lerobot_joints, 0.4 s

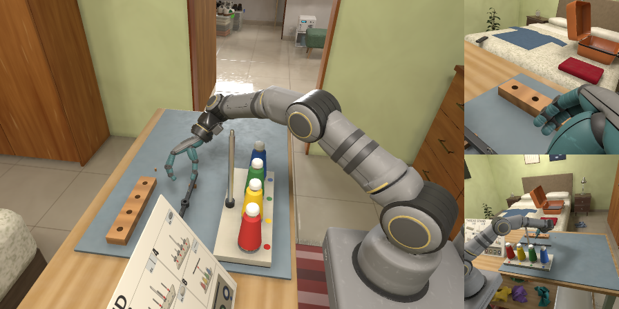R joints 35 59 -8 57 59 74 -61, 555 -202 113, -11 55 -83, 98 20 0, 38, tips 13 14 105, 17 65 105, 3 65 105. Torso joints 530. Base. Camera 352 420 662, 9 -80 -59, -99 -13 3
{"j1.pos": 35.2, "j2.pos": 58.7, "j3.pos": -7.5, "j4.pos": 57.1, "j5.pos": 58.6, "j6.pos": 74.0, "j7.pos": -61.5, "grip.pos": 47, "thumb_x.pos": 12.5, "thumb_y.pos": 13.9, "thumb_z.pos": 104.8, "index_x.pos": 17.5, "index_y.pos": 64.7, "index_z.pos": 105.2, "middle_x.pos": 3.3, "middle_y.pos": 64.7, "middle_z.pos": 105.2, "t1.pos": 529.6, "forward.pos": 0.0, "left.pos": 0.0, "turn_left.pos": 0.0}

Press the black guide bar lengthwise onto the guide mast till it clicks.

{"j1.pos": 35.9, "j2.pos": 65.1, "j3.pos": -6.6, "j4.pos": 52.5, "j5.pos": 58.1, "j6.pos": 74.4, "j7.pos": -63.8, "grip.pos": 48, "thumb_x.pos": 12.7, "thumb_y.pos": 13.7, "thumb_z.pos": 104.1, "index_x.pos": 17.8, "index_y.pos": 64.7, "index_z.pos": 105.6, "middle_x.pos": 3.4, "middle_y.pos": 64.9, "middle_z.pos": 105.2, "t1.pos": 529.7, "forward.pos": 0.0, "left.pos": 0.2, "turn_left.pos": 0.0}
